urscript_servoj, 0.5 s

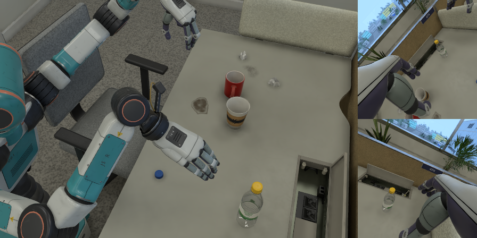R joints 113 11 -54 74 53 -101 66, 659 16 395, 15 23 -96, 97 -20 11, 93, tips 15 -10 122, 21 103 119, 4 105 123, -13 105 119, -28 101 98. L joints 141 61 -76 81 98 -104 9, 504 368 454, 0 0 -100, -96 26 0, 62, tips 15 -9 122, 23 -85 123, 6 -87 123, -9 -31 79, -18 -33 70. Torso joints 227. Camera 772 -473 1106, -20 63 -75, 95 31 1
servoj([1.9807, 0.1920, -0.9486, 1.3003, 0.9210, -1.7714, 1.1472]) # right
rq_move(0) # right
set_thumb([0.015, -0.010, 0.122]) # right
set_index([0.021, 0.103, 0.119]) # right
set_middle([0.004, 0.105, 0.123]) # right
set_ring([-0.013, 0.105, 0.119]) # right
set_little([-0.028, 0.101, 0.098]) # right
servoj([2.4557, 1.0679, -1.3341, 1.4066, 1.7074, -1.8117, 0.1631]) # left
rq_move(84) # left
set_thumb([0.015, -0.009, 0.122]) # left
set_index([0.023, -0.085, 0.123]) # left
set_middle([0.006, -0.087, 0.123]) # left
set_ring([-0.009, -0.031, 0.079]) # left
set_little([-0.018, -0.033, 0.070]) # left
set_torso([0.227])

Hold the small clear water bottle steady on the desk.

servoj([1.7421, 0.2841, -0.9933, 1.5429, 0.6993, -1.5802, 1.5666]) # right
servoj([2.2688, 0.9546, -1.3192, 1.3992, 1.7871, -1.6179, 0.0092]) # left
rq_move(122) # left
set_thumb([0.016, -0.019, 0.121]) # left
set_index([0.023, -0.078, 0.123]) # left
set_middle([0.006, -0.078, 0.122]) # left
set_ring([-0.009, -0.030, 0.075]) # left
set_little([-0.017, -0.032, 0.068]) # left
set_torso([0.229])
